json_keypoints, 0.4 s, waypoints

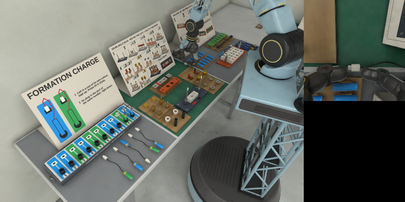R 514 -317 18, 7 -2 -100, 95 -31 7, 22, tips 0 -24 158, 30 125 157, 0 22 160, -30 124 157. Base. Camera 245 956 915, 27 -66 -70, -92 -38 1
{"arm": {"points": [505.6, -314.3, 137.4, 494.0, -310.4, 16.2, 534.2, -323.6, 19.4], "thumb": [0.0, -24.1, 157.9], "index": [30.3, 124.9, 156.8], "middle": [0.0, 21.7, 160.3], "ring": [-30.3, 124.4, 157.3]}, "base": [0.0, 0.0, 0.000]}

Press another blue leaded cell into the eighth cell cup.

{"arm": {"points": [504.0, -313.1, 127.6, 493.4, -309.7, 6.2, 534.2, -323.1, 9.9], "thumb": [0.0, -24.2, 158.8], "index": [30.3, 124.4, 157.0], "middle": [0.0, 22.2, 160.5], "ring": [-30.3, 125.0, 156.9]}}
